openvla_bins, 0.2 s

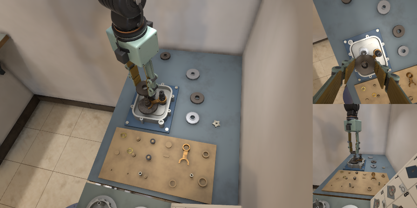R -44 -71 741, 10 52 85, 76 51 -40, 63. Camera 733, -10 -53 -84

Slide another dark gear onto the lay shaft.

129 140 123 128 128 128 78
